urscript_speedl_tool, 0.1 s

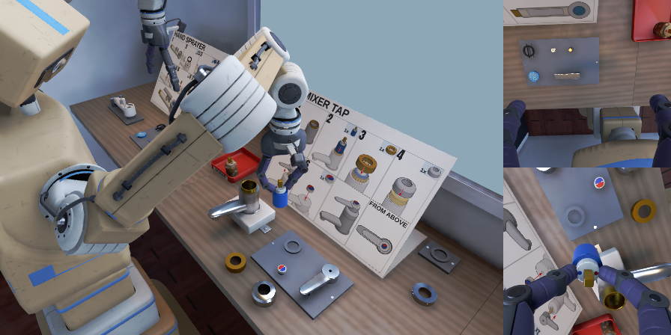R 65 506 585, 0 100 0, -98 0 -21, 19, tips 0 -17 145, 0 19 146. L -247 407 929, 0 100 0, 64 0 -77, 126, tips 0 75 146, 0 -74 147. Base. Camera 677, 0 62 79, 100 0 0

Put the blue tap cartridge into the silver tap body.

speedl(in_tool([-0.045, 0.038, -0.029, 0.01, 0.01, 0.74]), a=5) # right
rq_move(245) # right
set_thumb([0.000, 0.000, 0.000]) # right
set_index([0.000, 0.000, 0.000]) # right
speedl(in_tool([0.000, 0.000, 0.000, 0.00, 0.00, 0.00]), a=5) # left
rq_move(0) # left
set_thumb([0.000, 0.000, 0.000]) # left
set_index([0.000, 0.000, 0.000]) # left
set_base([0.000, 0.000, 0.00])
